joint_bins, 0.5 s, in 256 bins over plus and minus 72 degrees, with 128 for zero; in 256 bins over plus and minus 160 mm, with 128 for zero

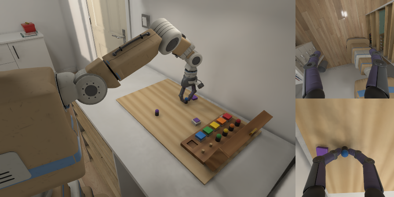R joints -12 116 -48 66 -36 46 -15, 160 -755 33, 0 0 -100, -11 99 0, 14, tips 0 -15 146, 0 15 146. L joints 143 10 -146 69 -74 62 -138, 454 279 250, 0 0 -100, 0 -100 0, 126, tips 0 75 146, 0 -74 147. Torso joints 466. Base. Camera -452 -269 577, 75 -32 -58, -40 -92 -1

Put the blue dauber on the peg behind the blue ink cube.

159 143 97 147 132 130 108 0 128 129 128 128 128 129 128 128 128 128 128 128 128 255 128 128 128 128 128 128 128 128 128 128
